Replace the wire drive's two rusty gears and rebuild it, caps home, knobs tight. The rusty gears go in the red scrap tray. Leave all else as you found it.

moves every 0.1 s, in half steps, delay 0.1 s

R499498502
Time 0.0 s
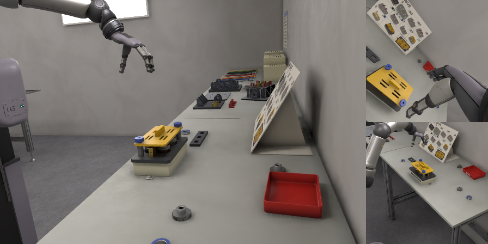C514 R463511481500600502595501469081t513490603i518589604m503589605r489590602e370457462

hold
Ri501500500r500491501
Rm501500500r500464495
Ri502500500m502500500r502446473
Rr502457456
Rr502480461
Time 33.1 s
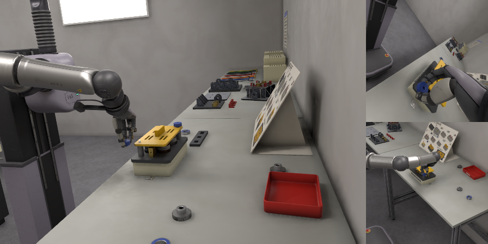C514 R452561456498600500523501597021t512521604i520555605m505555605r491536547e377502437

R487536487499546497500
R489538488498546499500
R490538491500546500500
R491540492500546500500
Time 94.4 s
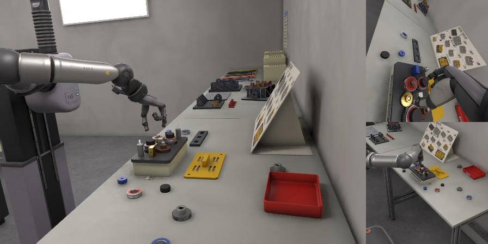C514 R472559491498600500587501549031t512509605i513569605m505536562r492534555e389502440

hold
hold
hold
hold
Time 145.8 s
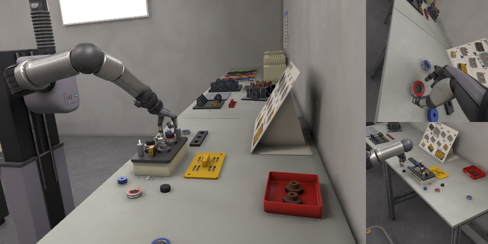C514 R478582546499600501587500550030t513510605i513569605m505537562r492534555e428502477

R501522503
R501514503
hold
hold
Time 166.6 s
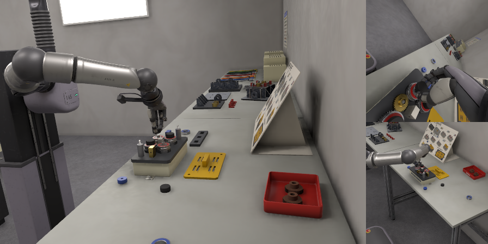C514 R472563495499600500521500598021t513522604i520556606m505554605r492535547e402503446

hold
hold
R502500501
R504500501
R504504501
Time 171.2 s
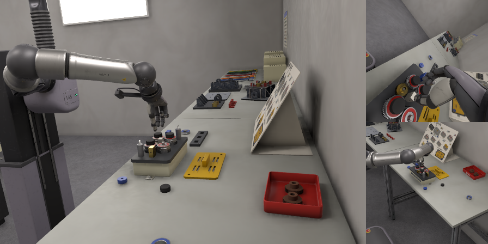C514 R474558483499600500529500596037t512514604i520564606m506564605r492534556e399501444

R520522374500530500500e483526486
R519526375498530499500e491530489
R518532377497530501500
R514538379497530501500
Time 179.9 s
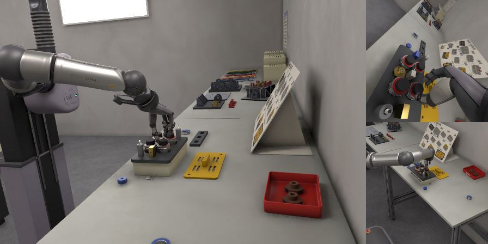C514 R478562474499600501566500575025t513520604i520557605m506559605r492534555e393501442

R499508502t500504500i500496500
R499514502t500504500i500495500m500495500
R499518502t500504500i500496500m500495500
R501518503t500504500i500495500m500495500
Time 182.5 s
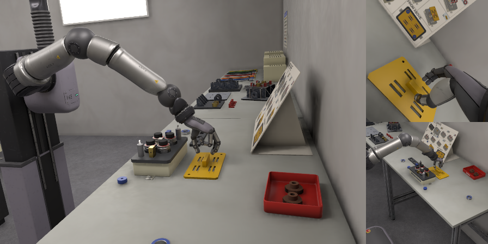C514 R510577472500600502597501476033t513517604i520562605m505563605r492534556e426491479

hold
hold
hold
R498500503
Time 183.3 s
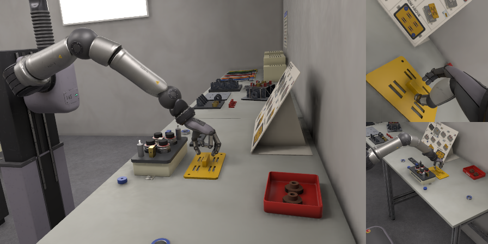C514 R510579472500600501597500475033t513517604i520562605m505563605r492534556e427493480

R499530502
R499518502
hold
hold
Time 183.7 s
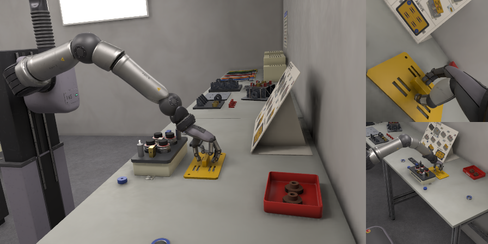C514 R510583472500600501597500475033t513517604i520562605m505563605r492534556e428495481

hold
R498490503
R499482502
R499474502
R499472502
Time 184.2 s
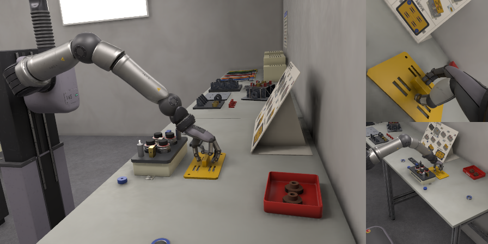C514 R510583472500600501597500475033t513517604i520562605m505563605r492534556e428494481

R499472502
R499472502
R499478502
hold
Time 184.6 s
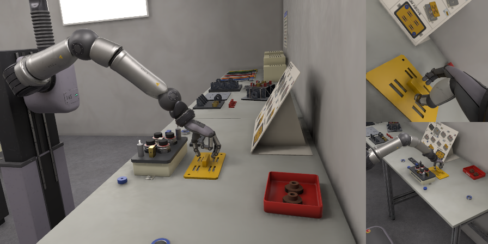C514 R510578472500600501597500475033t513517604i520562605m505563605r492534556e427491480

hold
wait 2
R501500503
R501504503
R501518503
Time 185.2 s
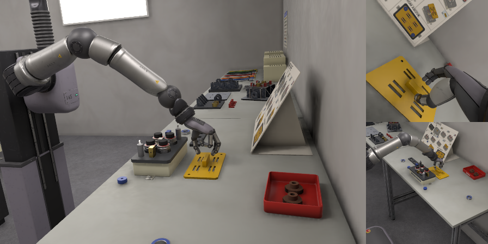C514 R510577472500600501597500475033t513517604i520562605m505563605r492534556e426491480

R501530503
R499534502
R499530502
R498520503
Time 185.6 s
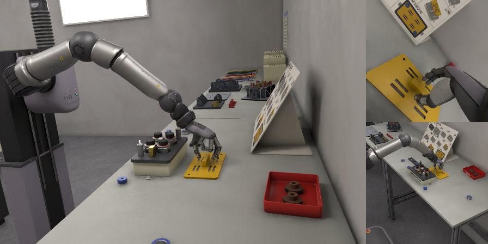C514 R511582472500600501597500475033t513517604i520562605m505563605r492534556e428495481

hold
hold
R499498502
hold
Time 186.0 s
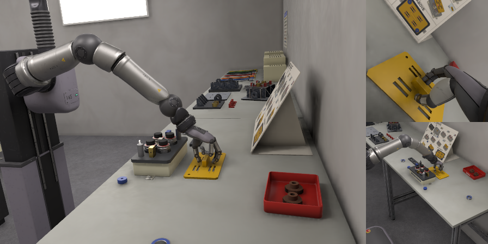C514 R510584472500600501597500475033t513517604i520562605m505563605r492534556e429496482

hold
R499488502
R499480502
R497472501
R496472502
R496472502
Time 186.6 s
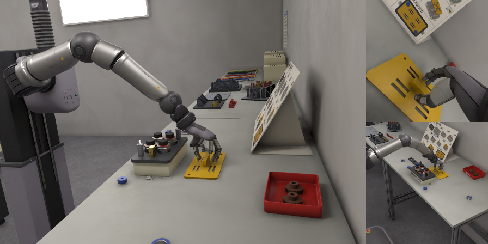C514 R510580472500600501597500475033t513517604i520562605m505563605r492534556e428493481

R498474503
R501480503
hold
hold
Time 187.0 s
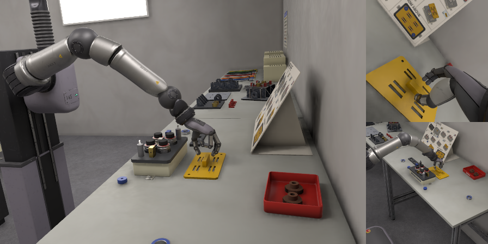C514 R510577472500600501597500475033t513517604i520562605m505563605r492534556e427491481

hold
R499512502
R497526501
R496534502
R498530503
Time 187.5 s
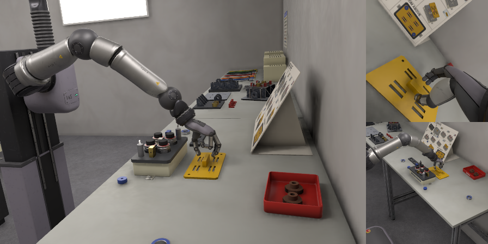C514 R510580472500600501597501475033t513517604i520562605m505563605r492534556e428493481

R498520503
hold
hold
hold
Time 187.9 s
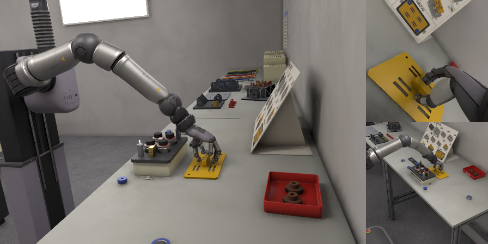C514 R510584472500600501597500475033t513517604i520562605m505563605r492534556e429495482

R499488502e495496489
R499480502
R500474500
R500472500
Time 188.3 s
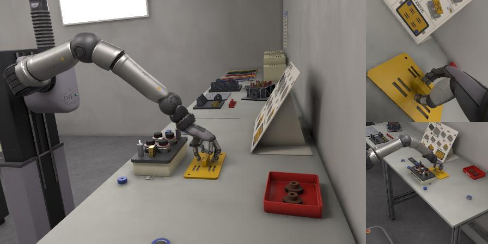C514 R510581472500600501597500475033t513517604i520562605m505563605r492534556e428494481

R500472500
R499472502
R499478502
hold
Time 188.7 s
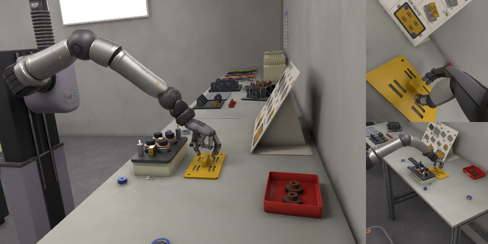C514 R510577472500600501597500475033t513517604i520562605m505563605r492534556e426491480

hold
hold
R499514502
R502530501
R501538503
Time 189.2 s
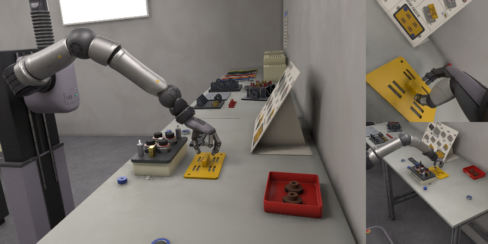C514 R510577472500600501597500475033t513517604i520562605m505563605r492534556e426491479

R501534503
hold
hold
R499500502
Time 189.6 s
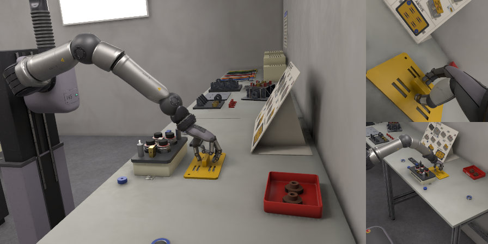C514 R511583472500600501597501475033t513517604i520562605m505563605r492534556e428495481

hold
hold
Rt500505500i500495500m500495500
hold
Ri500495500m500495500
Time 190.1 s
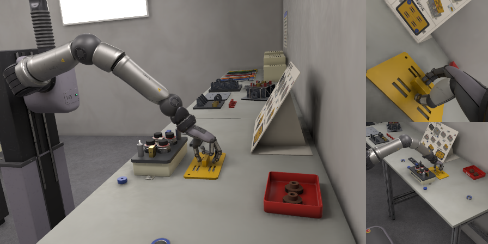C514 R511583472500600501597500475029t513519604i520560605m505560605r492534556e428496481

Rt500504500i500495500m500495500
Ri500495500m500495500
Rt500503500i500495500m500495500
Rt500503500i500494500m500495500
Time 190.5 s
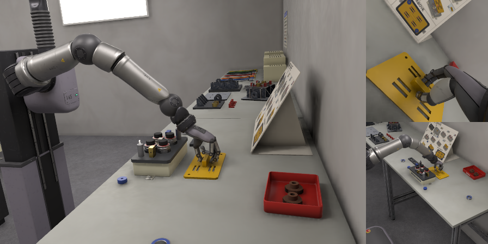C514 R511583472500600501597500475018t513523604i520554605m505554605r492534556e428496481

Rt500504500i500494500m500495500
Rt500504500i500494500m500495500
Rt500499500i500497500m500495500
Rt500503499i499497499m500498499
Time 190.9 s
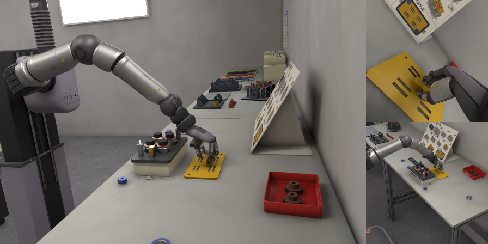C514 R511583472500600501597500475011t513525605i521549606m505549606r492534556e428496481

Rt501511497i498495498m500496498r500500498
R496480502t502518494i498493497m500495496
R493446503t502519494i498492497m500494497r500500497
R486408507i499491496m499492496
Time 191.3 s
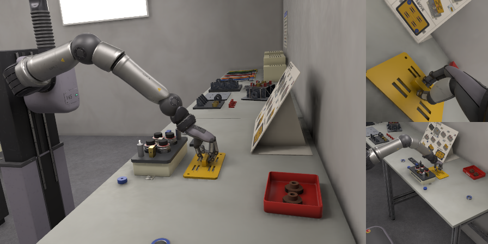C514 R510582472500600501597501475009t513526604i520548606m506548605r492534554e428495481

R472378513r500500498
R452370521t501517494i498490496r500500498
R429374527r500500498
R428402524e432406507
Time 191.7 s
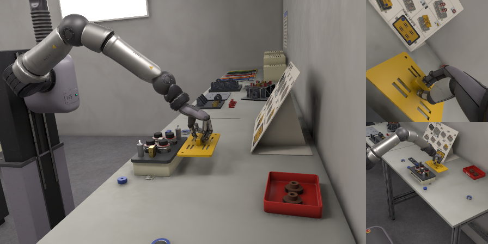C514 R506564474500600501597500475009t513527604i520548605m505548605r492534551e422482480

R450440517r500500498e453442502
Re478478497
hold
Rr500501498
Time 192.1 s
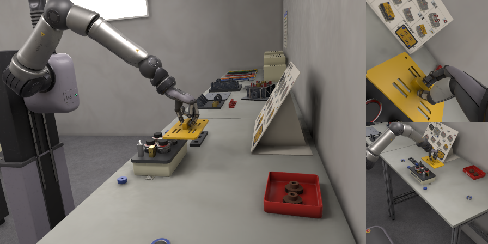C514 R498554476500600501597500475009t513527604i519548605m505548605r492534549e413470481

R498498503
hold
hold
Rr500501499e496506481
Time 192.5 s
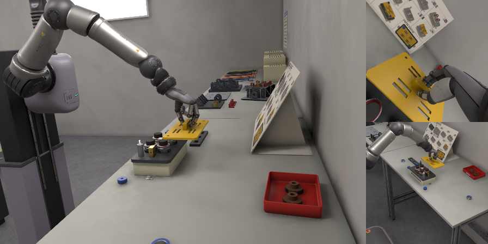C514 R498554476500600501597500475009t513527604i519548605m505548605r492535547e413470481

Re492514458
Re487524441
R499496502e485532432
Re485540429
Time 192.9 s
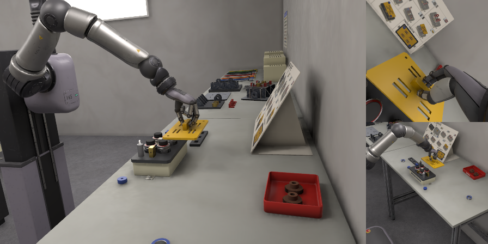C514 R498554476500600501597501475009t512527604i519548605m505548605r492536547e412473474

Re486548428
Re486556428
Re489550442
hold
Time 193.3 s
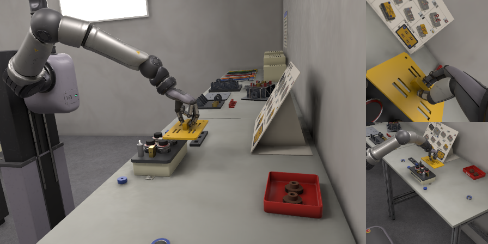C514 R498554476500600501597501475009t512527604i519548605m505548605r492536547e409481462

R499496502
hold
hold
hold
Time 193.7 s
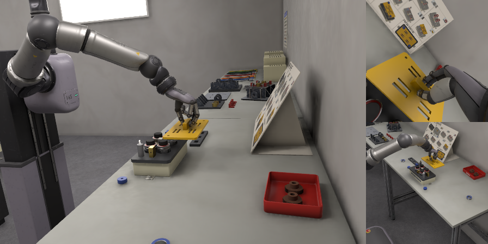C514 R498554476500600501597500475009t512527604i519548605m505548605r492536547e409483460

R457482514
R415468529e440460479
R383472541e423454472
R377492543500502500500e429468473
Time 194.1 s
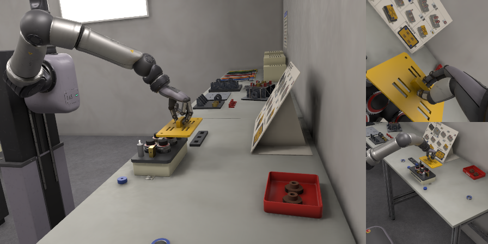C514 R491552478500600501597500475009t512527604i519548605m505548605r492536547e405480459

R404518534
R439532522
R471526514
hold
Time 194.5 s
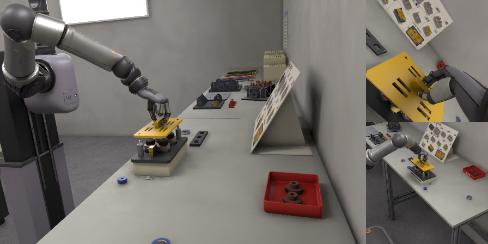C514 R475555483500600501597500474009t512527604i519548605m505548605r492536547e396476455

hold
hold
hold
hold
R501498503
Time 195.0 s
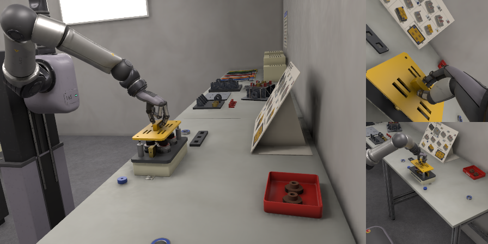C514 R475555484500600501597500474009t512527604i519548605m505548605r492536547e396476455

R505500503
R507502504
R505506503
R502508504
R501512503
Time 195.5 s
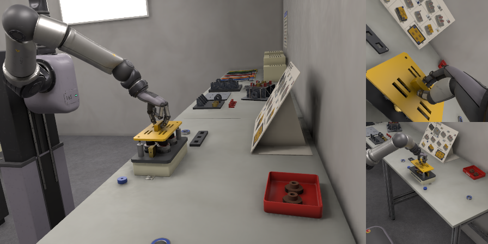C514 R476556484500600501597500474009t512527604i519548605m505548605r492536547e397477456

R499512502
R499512502t501517494i499491497r499501500
R499512502
R498512503
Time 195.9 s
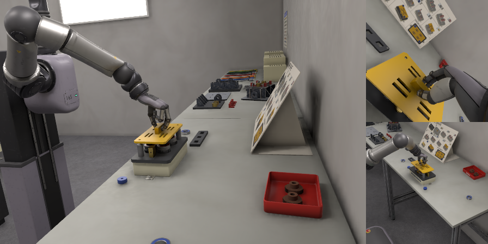C514 R476559484500600501597500474009t512527604i520548606m505548605r491536546e398478455

R498510503
hold
hold
hold
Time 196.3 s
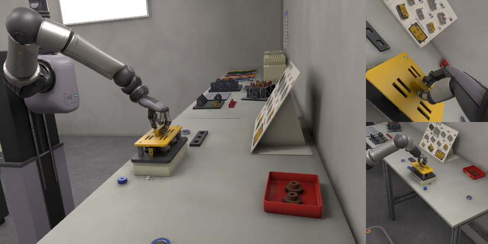C514 R476560484500600501597500474009t512526604i521548606m505548605r491537547e399478455

R501502503t501511497i499494498m500495498
R499504502t500503500i500499500m500499500
Rt500499500i500501500m500501500
Rt500498500i500503500m500503500
R499502504t500497500i500504500m500504500
R499494502t500495500i500507500m500506500r500500501
R488470492500496500500t500487500i500515500m500514500r500499504
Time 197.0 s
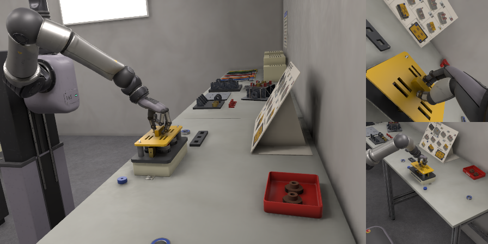C514 R476561484500600501597501474016t512523605i521552606m505552605r491537547e399478455

R479448481500494500500t500490500m500513500
R479450481500494500500r500499504
Rr501499504
Rr501499504
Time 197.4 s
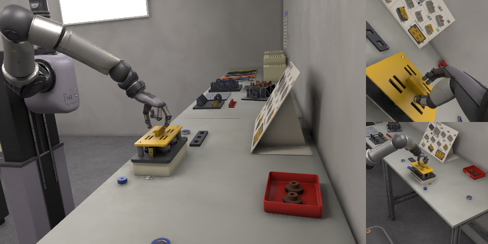C514 R473554481500600502597500477040t512513605i521565606m505565605r491535551e392476453

Ri499501500r500499504
Rr500499502
hold
R483490482500494500500
